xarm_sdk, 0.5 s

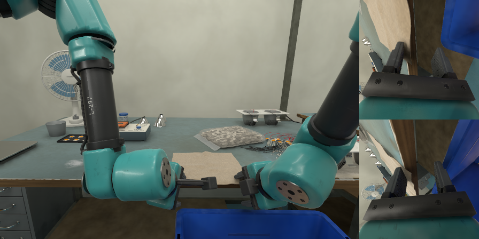R 681 -204 -12, 53 55 -64, -44 -46 -77, 55. L 581 -49 -12, 75 16 -64, -62 -14 -77, 55. Camera 223 -285 277, 82 52 -23, 53 -85 1
right.set_servo_cartesian([681.4, -203.9, -12.0, -129.8, -0.1, -43.7])
right.set_gripper_position(498)
left.set_servo_cartesian([581.2, -48.6, -12.1, -129.7, -0.1, -77.7])
left.set_gripper_position(500)

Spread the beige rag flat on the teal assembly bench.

right.set_servo_cartesian([670.3, -210.6, -12.9, -130.0, 0.0, -43.7])
right.set_gripper_position(493)
left.set_servo_cartesian([570.4, -55.5, -13.0, -130.1, -0.1, -77.7])
left.set_gripper_position(495)
